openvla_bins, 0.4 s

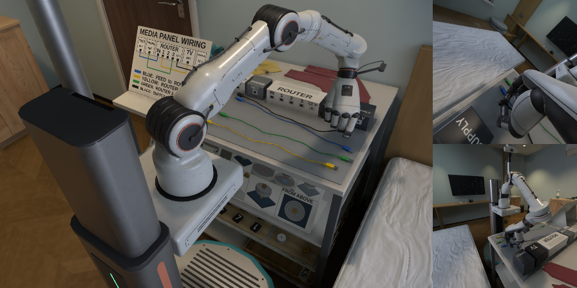R 458 -40 1177, 8 76 64, -27 64 -72, 0, tips 25 51 154, 26 81 156, 9 64 90, -14 61 80, -31 59 73. Base. Camera 797, -8 -76 -65

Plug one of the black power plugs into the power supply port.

131 129 127 125 91 99 0 128 128 128 128 128 128 128 128 128 128 128 128 128 128 128 128 128 128
